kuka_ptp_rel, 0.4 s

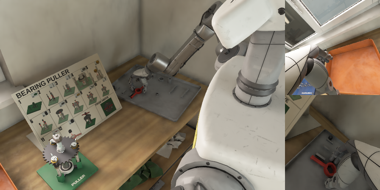R joints 48 85 -102 92 -4 -14 115, 558 -555 20, 0 0 -100, 99 -13 0, 51, tips 13 17 134, 25 85 136, 7 85 135, -11 44 72. L joints 34 62 -12 127 53 -99 51, 595 374 342, 0 0 -100, -99 -11 0, 104, tips 9 10 133, 25 -112 135, 6 -113 135, -11 -113 131. Torso joints 785. Base. Camera 88 408 854, 33 -70 -63, -91 -42 0

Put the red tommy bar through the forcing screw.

R: GRIP(40.2)
R: SET_thumb({thumb_x 1.1, thumb_y 4.4, thumb_z 0.0})
R: SET_index({index_x 0.0, index_y -6.4, index_z 0.0})
R: SET_middle({middle_x 0.0, middle_y -6.1, middle_z -0.3})
